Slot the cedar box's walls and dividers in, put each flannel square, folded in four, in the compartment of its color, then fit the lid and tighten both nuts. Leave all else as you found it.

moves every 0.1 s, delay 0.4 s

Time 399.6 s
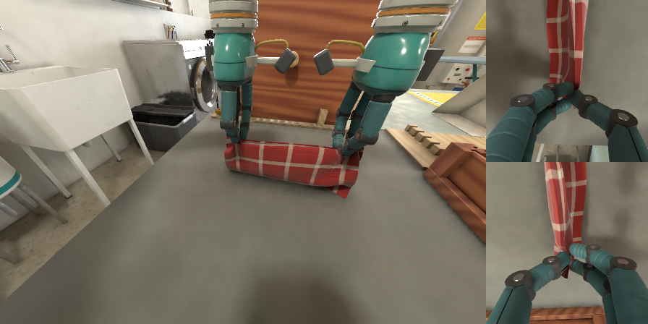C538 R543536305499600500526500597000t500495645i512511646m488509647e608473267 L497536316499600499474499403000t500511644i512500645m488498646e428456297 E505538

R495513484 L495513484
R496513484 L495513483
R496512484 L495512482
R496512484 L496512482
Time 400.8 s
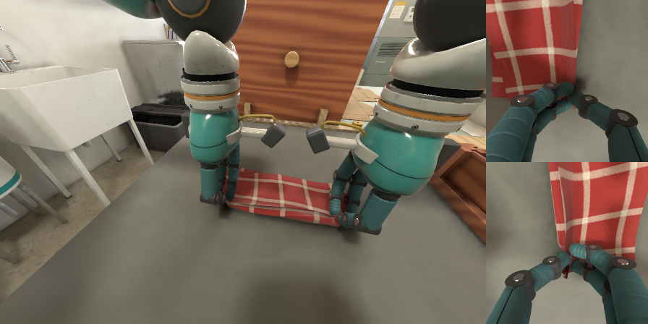C538 R538551283499600500526500597000t500495645i512511646m488509647e609483264 L492551295500600499475499403000t500511644i512500645m488498646e423463296 E505538

hold
R500500500
hold
hold
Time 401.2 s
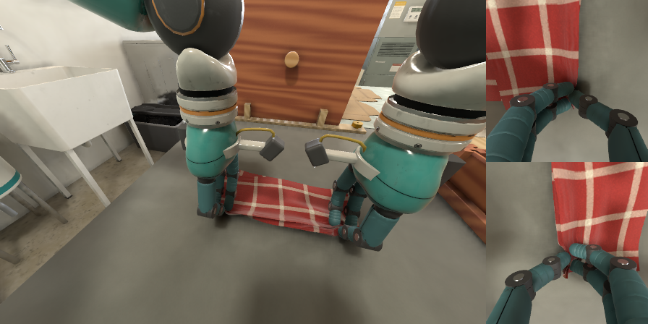C538 R537553281499600500526501597000t500495645i512511646m488509647e609484263 L492553293500600499475499403000t500511644i512500645m488498646e423464296 E505538

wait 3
Rt500510495i500494498m500490496 Lt500492496i500505497m500505497
Rt500498498i500501500m500499498 Lt500500499i500494500m500495500
Rt500485500i500509501m500510499 Lt500510501i500482501m500483501
Rt500481500i500512501m500514500 Lt500514501i500480501m500480501
Rt500484501m500513501 Li500483501m500484501
Lt500506501
Rt500498500
hold
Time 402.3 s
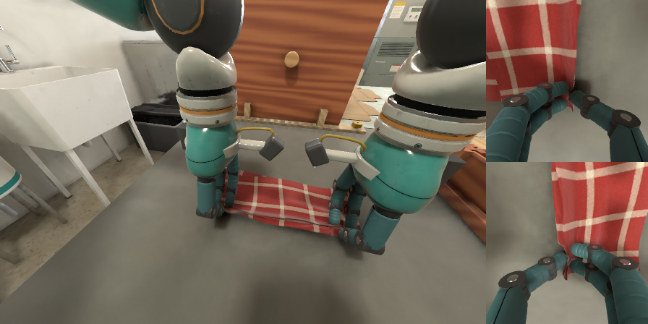C538 R537553281499600500526501597016t500483645i512518646m488516646e609484263 L492553293499600499475499403016t500518645i512486646m488485646e423464296 E505538

hold
hold
hold
hold
R499500497 L498499495e501495500
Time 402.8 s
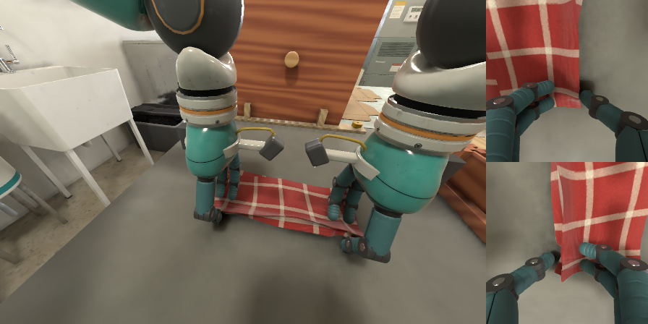C538 R537553281499600500526501597030t500476645i512523647m488523647e609484263 L492553293500600499475499403031t500524646i512477646m488477647e423464296 E505538

R498498493 L497496490e499494500
R498495490 L496490490
R498492491500501500500 L495485492
R498488495500502500500 L495481498
R499485498500502500500 L494480503
R499484499500503500500 L490484508
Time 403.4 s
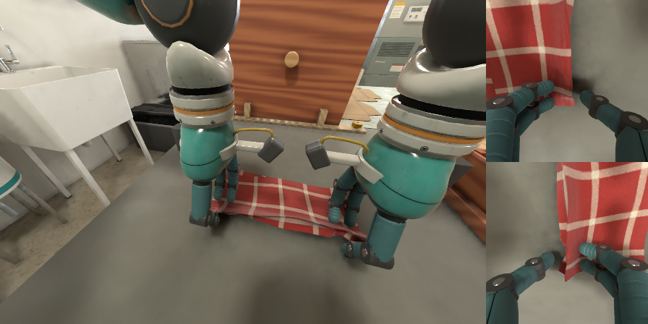C538 R537552278499600500526501597030t500476645i512523647m488523647e609484263 L490551290500600499474499403031t500524646i512477646m488477647e422462296 E505538

R498486501500505500500 L486489512
R497489502499509500500 L484491513
R496491503499511500500 L485490513
R496494504500512500500 L485490514
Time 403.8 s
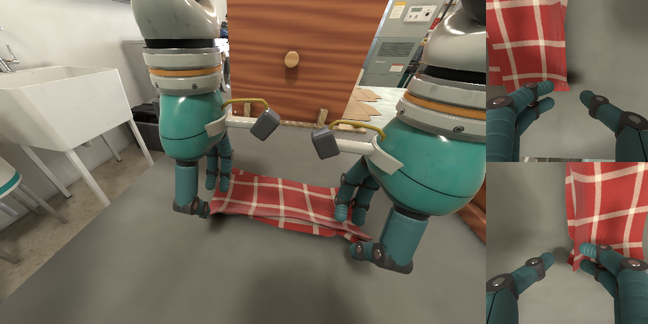C538 R536545277499600500529500596030t500476645i512523647m488523647e609481264 L487543291500600500475499403031t500524646i512477646m488477647e418456294 E505538

R496495504500513500500 L485491514
R496494504500513500500 L485492514
R496493504500512500500 L484492514
R496494504500512500500 L484491514
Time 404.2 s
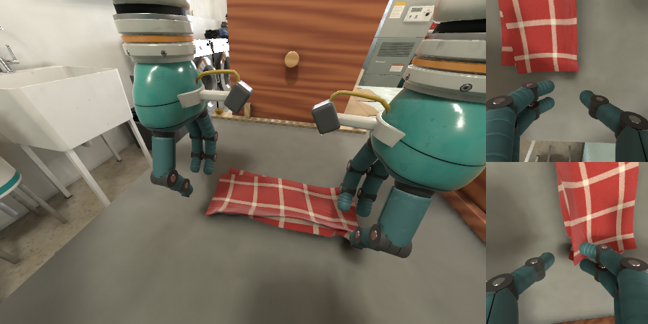C538 R535541278499600500543501590030t500476645i512523647m488523647e608480265 L481538297500600499474499403031t500524646i512477646m488477647e411453292 E505538

R496494504500512500500 L485490514
R496494503500511500500 L487491512
R497495503500510500500 L488493510
R498496502500508500500 L490495507
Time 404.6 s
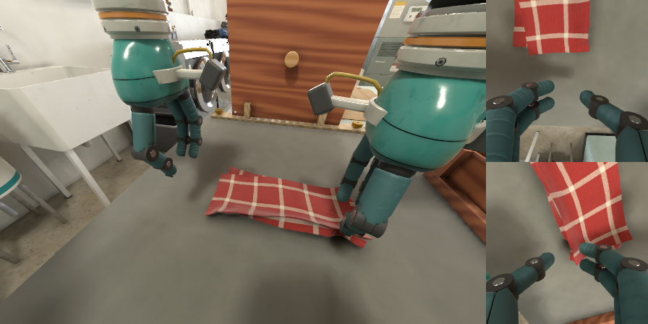C538 R533539280499600500560501580030t500476645i512523647m488523647e607480267 L474535303500600499474499403031t500524646i512477646m488477647e404451289 E505538

R498497501500505500500 L494496505e498494498
L497498504
R500500500500501500500
hold
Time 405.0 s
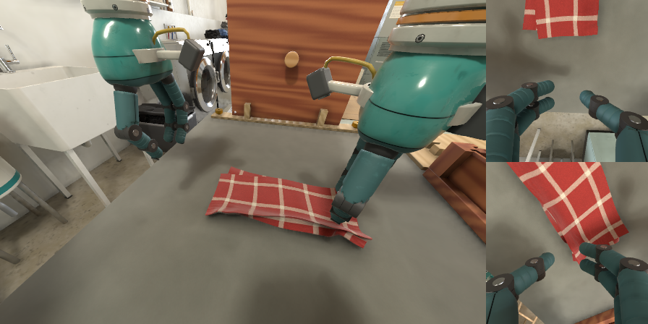C538 R531536281499600500571501570030t500476645i512523647m488523647e605480268 L468531307500600499474499403031t500524646i512477646m488477647e400449287 E505538

hold
hold
hold
L500500499
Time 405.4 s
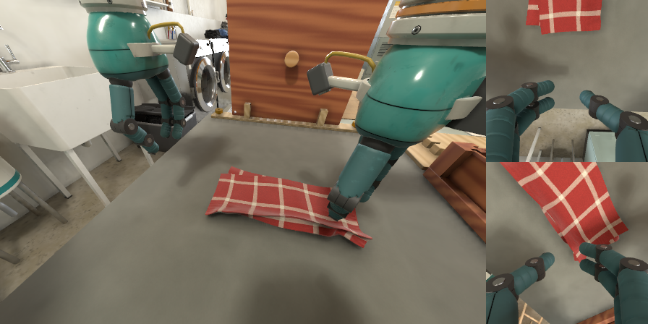C538 R531536281499600500573501568030t500476645i512523647m488523647e605480268 L468531308500600499475499403031t500524646i512477646m488477647e400448286 E505538

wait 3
L506503498
L512506496499500501500
L517508495498500501500
L521510494497500501500
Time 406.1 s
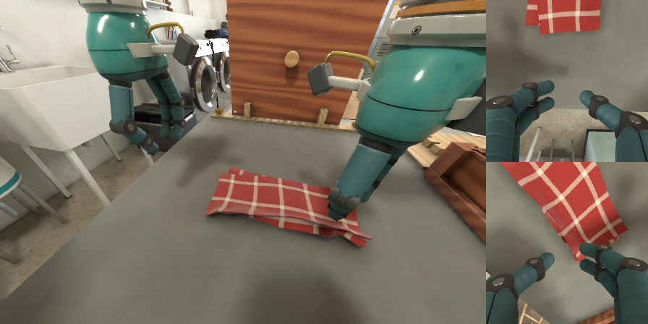C538 R531536281499600500573501568030t500476645i512523647m488523647e605480268 L468531308500600499474499403031t500524646i512477646m488477647e400448286 E505538

L523510493
L524509493498500500500
L524509493498500500500
L523510493497500500500
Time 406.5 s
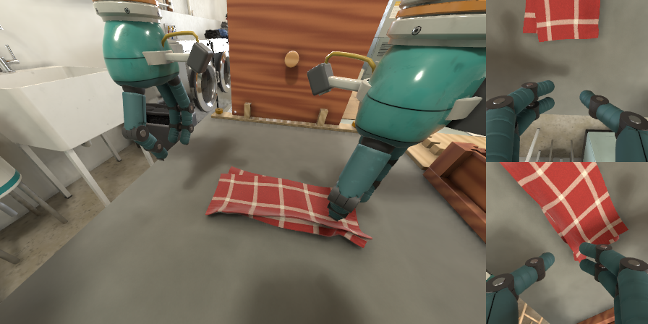C538 R531536281499600500573501568030t500476645i512523647m488523647e605480268 L473533306498600497475497403031t500524646i512477646m488477647e407450290 E505538

L521512493497500500500
L519514494498500501500
L515519496
L511522497
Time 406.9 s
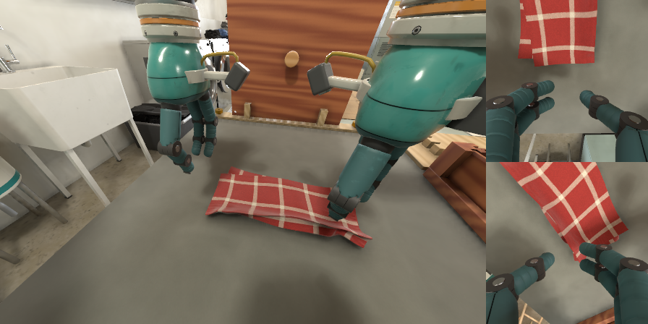C538 R531536281499600500573501568030t500476645i512523647m488523647e605480268 L484538303498600494474493404031t500524646i512477646m488477647e417455294 E505538

L507521497
L504518499e507509501
L503515499e505506500
L503511499
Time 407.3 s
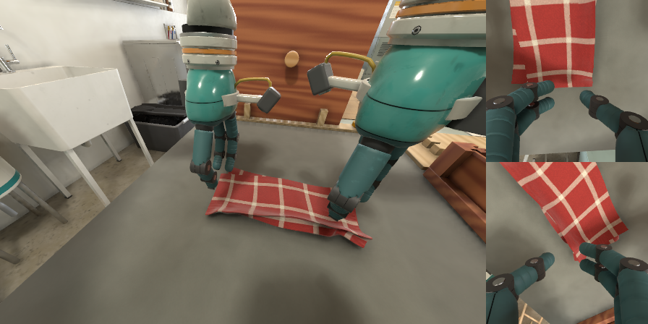C538 R531536281499600500573501568030t500476645i512523647m488523647e605480268 L491545300496600491475490404031t500524646i512477646m488477647e425461296 E505538

R500500500 L501506499
hold
hold
hold
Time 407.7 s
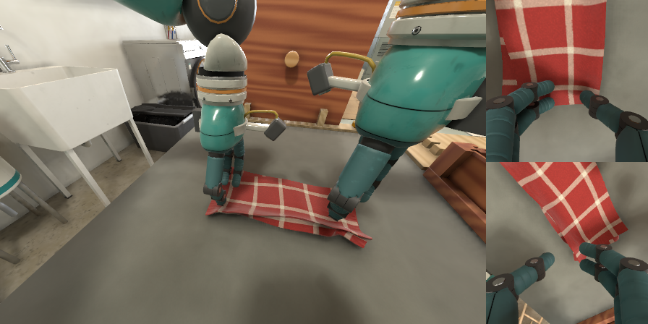C538 R531536281499600500573501568030t500476645i512523647m488523647e605479268 L493553300497600491475490404031t500524646i512477646m488477647e427464296 E505538

hold
hold
L500500499
Li500500501
hold
Li500501500
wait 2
L500500501
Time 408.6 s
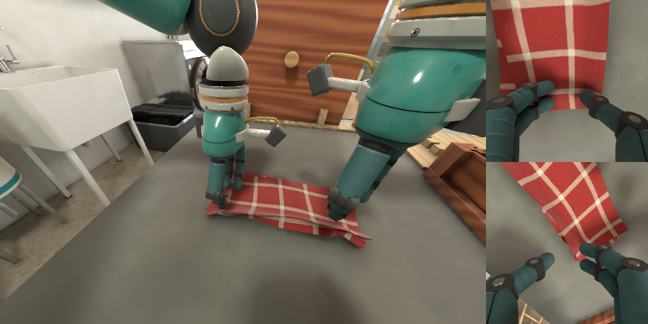C538 R531536281499600500573501568030t500476645i512523647m488523647e605480268 L494553300497600491475491404030t500525646i512477647m488477646e427464297 E505538

L501500503
L503501505
L503501505
L503500506i500499500m500499501
L503500506
L502501506
L502501505m500498501
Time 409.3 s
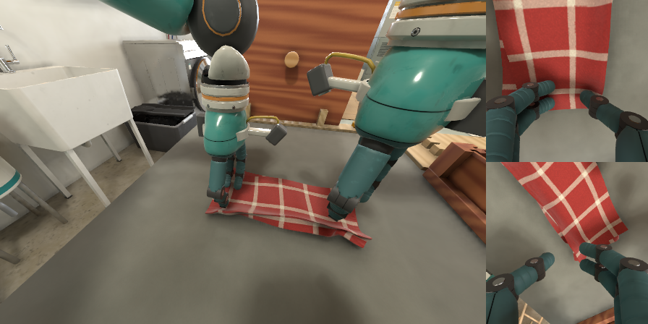C538 R531536281499600500573501568030t500476645i512523647m488523647e605480268 L494554301497600491475491404029t500525646i512478646m488478646e428465297 E505538

L503501505
L503501505m500497501
L503501505m500496501
L503501505
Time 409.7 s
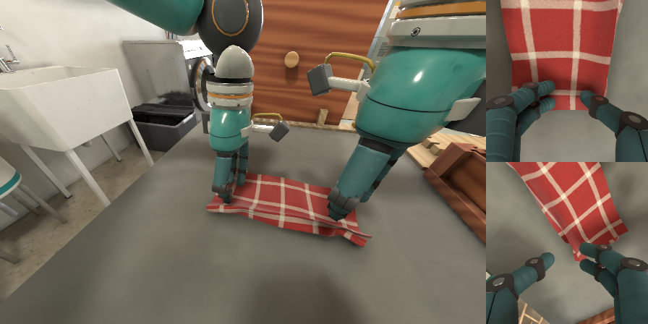C538 R531536281499600500573501568030t500476645i512523647m488523647e605480268 L495554303497600491475491404029t500525646i512477646m488479647e430465297 E505538

L502501505m500495501
hold
Lm500495501
Lm500495501
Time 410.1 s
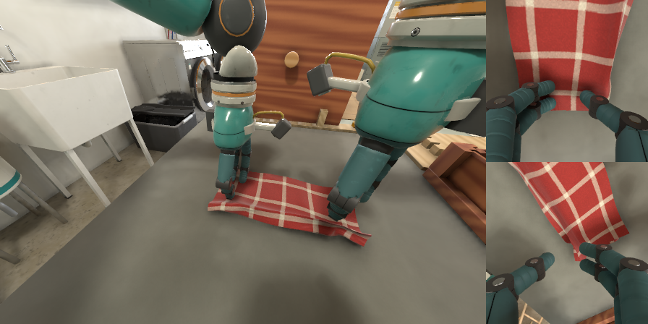C538 R531536281499600500573501568030t500476645i512523647m488523647e605480268 L497554305497600491474491404029t500525646i512478646m488479647e431466297 E505538

Li500499501m500495501
R499500501500502500500t500492500i500508500m500507500 L500498501m500495501
R497501501500506500500t500484500i500516500m500516500 L499493501502500499500m500495501
R495502502500511500500t500477500i500523500m500523500 L498487500503500498500
R493502502500516500500t500475500i500526500m500526499 L498481500504500498500m500502500
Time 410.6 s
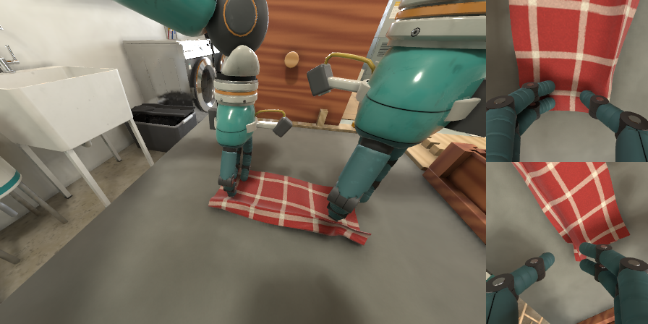C538 R531536281499600500573501568030t500476645i512523647m488523647e605480268 L497554306497600491475491404030t500525646i512477646m488478647e431466297 E505538

R492501501500518500500t500480500i500521500m500521499 L495479501505500499500i500500499m500503499
R492501501500519500500 L490481502504499499500m500503499
R492502502500519500500 L485485503502498499500
R491502502500519500500 L481489504
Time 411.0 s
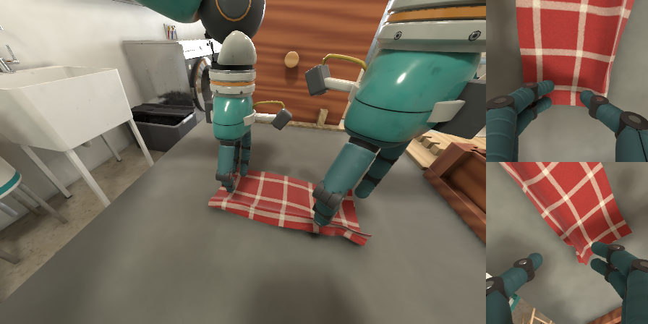C538 R529537282499600500583501556075t500453646i512545647m488546647e603481269 L496548307499600495474495403032t500525646i512476647m488474647e428462297 E505538

R490502502500519500500 L479491504500499500500
R490504502500519500500 L480492505500498500500
R489507503500519500500 L481492505
R488509503500518500500 L480492505499498500500
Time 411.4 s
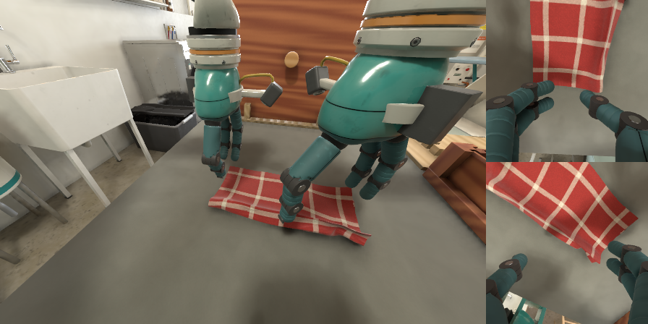C538 R525537283499600500595501530099t500442646i512558647m488558646e599484271 L490541308500600500476500403031t500525646i512477646m488476647e421457295 E505538

R488509503500518499500 L479491505
R487509502500519500500 L478491505500498501500
R488512502500518500500 L479491505
R492517502500514500500 L479491505500499500500
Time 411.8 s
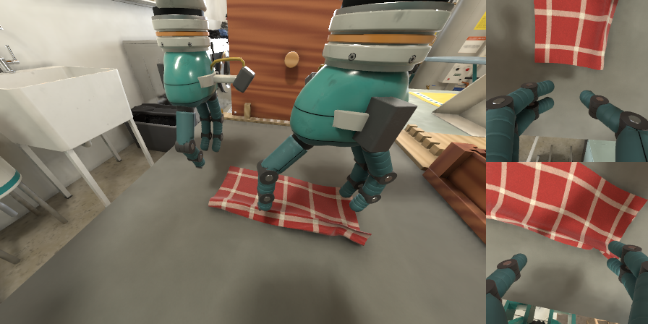C538 R520540284499600501600501501099t500441646i512558647m488558646e595487273 L482538310500600499479499402031t500525646i512477646m488476647e413454293 E505538

R495520501500510499500 L480492504500498500500e484491491
R497520501500507499500 L482493504
R499517501501505500500 L486494504500499500500
R500513500501503500500 L489496503
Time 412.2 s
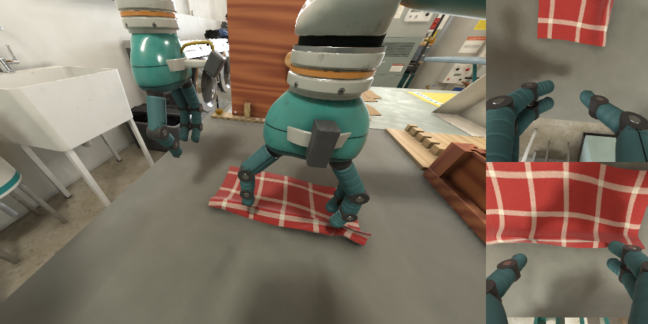C538 R516546285500600500597500475099t500441646i512558647m488558646e589492273 L472533313500600499481500402031t500525646i512477646m488476647e405451289 E505538

R500509500 L493497502
R500506500i500498500 L497499501
R500502500500500500500
R500501500t500499500
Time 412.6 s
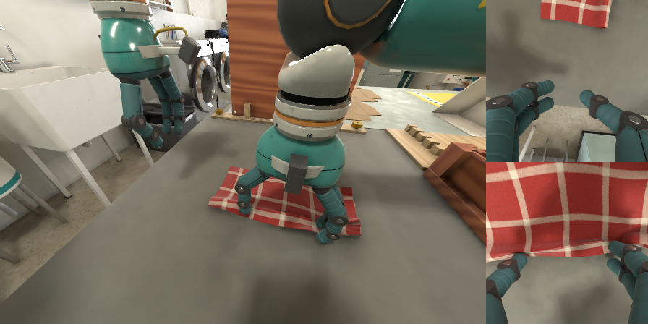C538 R515553286501600501594499467100t500441646i512560646m488558646e588496272 L465531314500600500483500401031t500525646i512477646m488476647e400449286 E505538

Ri500498500
hold
hold
R500501500
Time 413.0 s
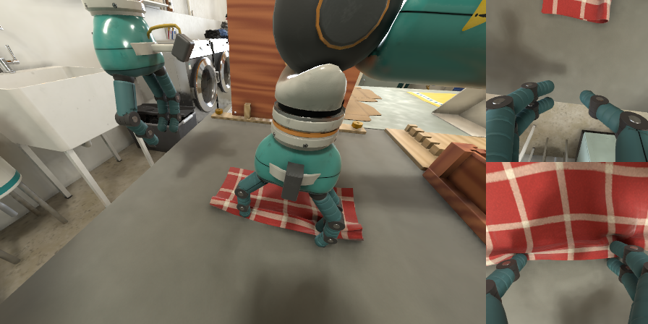C538 R515554286501600501594499467100t500441646i512559646m488558646e588497272 L465531314500600499483499401031t500525646i512477646m488476647e399449286 E505538

R500502500
Ri500498501
hold
R500501500
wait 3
R500500500
hold
Rt500499499
hold
hold
Rt500505500i500494500m500495500
R499501500t500513501i500488500m500488500
R500502500i500488500m500487500
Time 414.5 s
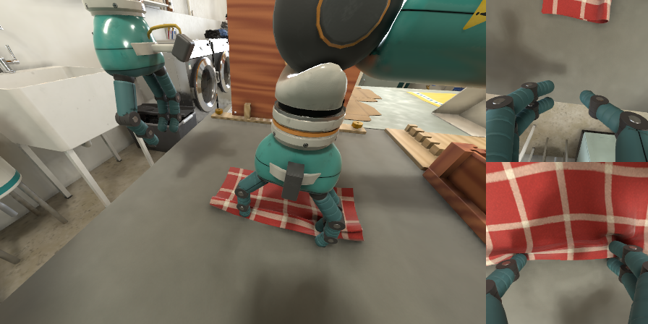C538 R515554286502600501594499467101t500440645i512558647m488558646e588497272 L465531314500600499483499401031t500525646i512477646m488476647e399449286 E505538

Rt500509500i500488500m500488500
R501502500i500488500m500488500
Rt500506500i500488500m500488500
Rt500508500i500488500m500488500
Rt500509500i500488500m500488500
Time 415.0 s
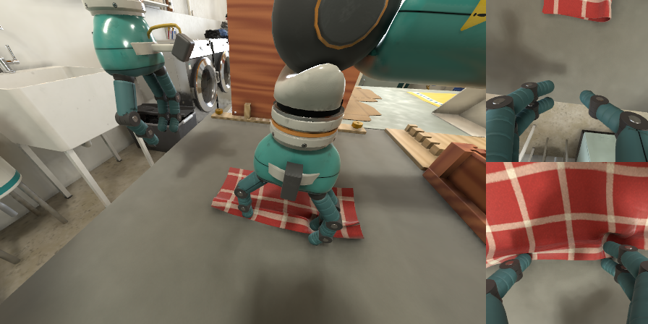C538 R515554286501600501594499467082t500449645i512549646m488546646e588497272 L465531314500600500483500401031t500525646i512477646m488476647e399449286 E505538

Rt500510500i500488500m500488500
R500501500t500512500i500488500m500494500
Rt500512500i500488500m500495500
Rt500512500i500488500m500496500
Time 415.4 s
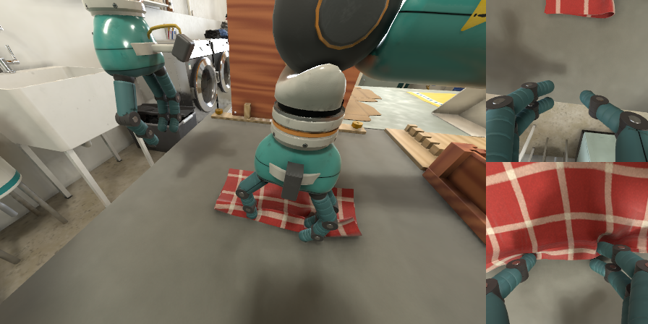C538 R515554286502600501594499467064t500455645i512540646m488532647e588497272 L465531314500600499483499401031t500525646i512477646m488476647e399449286 E505538

Rt500512500i500489500m500497500
Rt500505499i500496499m500495499
Rt500509498i500492498m500490498
Rt500512496i500489497m500487497
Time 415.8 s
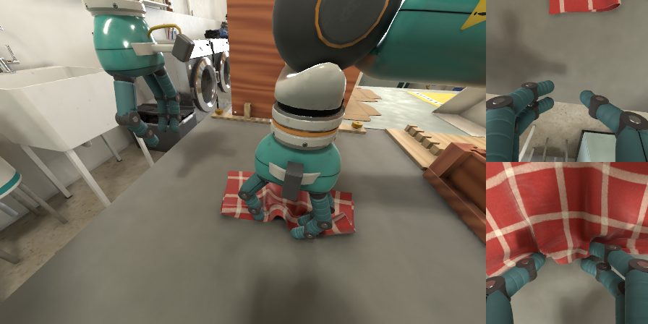C538 R515554286502600501594499467042t500468645i512530647m488523647e588497272 L465531314500600499483499401031t500525646i512477646m488476647e399449286 E505538

hold
Rt500507498i500492498m500492498
Rt500501500i500496500m500497500
Rt500498502i500499501m500499501
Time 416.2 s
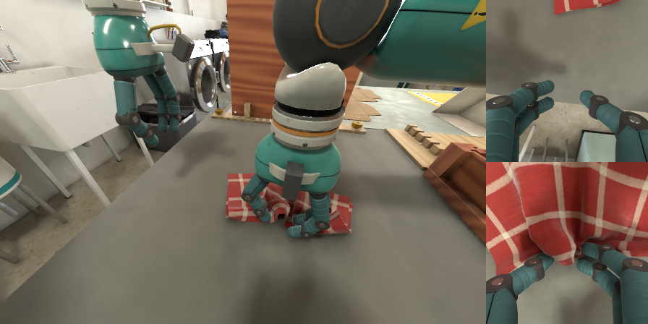C538 R515554286502600501594499467024t500478644i512523646m488515645e588497272 L465531314500600499483499401031t500525646i512477646m488476647e399449286 E505538

Rt500497502i500501502m500501502
Rt500497502m500502502
Rm500501501
Rt500498501i500502501
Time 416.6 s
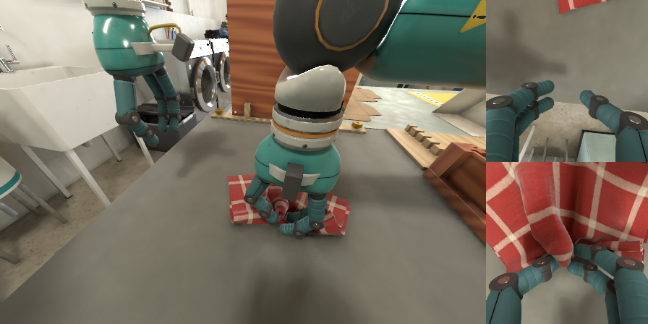C538 R515554286501600501594499467009t500485643i512515645m488507644e588497272 L465531314500600500483500401031t500525646i512477646m488476647e399449286 E505538

R500500500
R500499500500499500500t500496501i500504501m500504501
R500497500500498500500t500490501i500510501m500513501
R500493499499496500500t500485501i500516501m500522501
R500490499499494500500t500487500i500514500m500520500
R500490501500494500500t500492500
R500491503500495500500
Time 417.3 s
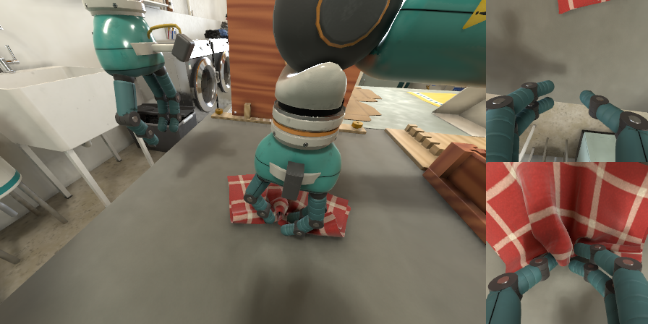C538 R515554286501600501595499468020t500479645i512519646m488513646e588496272 L465531314500600499483499401031t500525646i512477646m488476647e399449286 E505538

R501492506499496500500i500502500
R502494509
R503496510
R502497510
